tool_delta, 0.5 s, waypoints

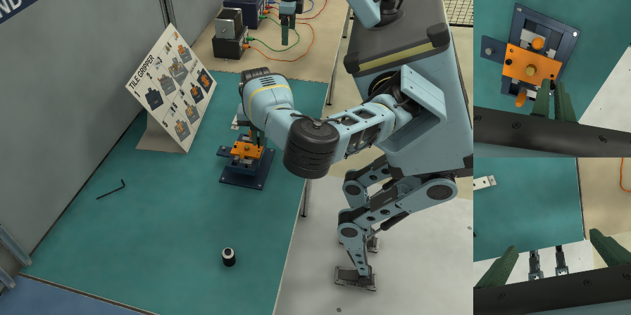R 137 625 1227, 0 100 0, 30 0 95, 110. L 12 759 829, 0 100 0, 98 0 -18, 9. Base. Camera 880, -5 70 71, 100 7 0

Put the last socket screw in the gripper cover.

R500500500 L501500508500500500491 B500500500
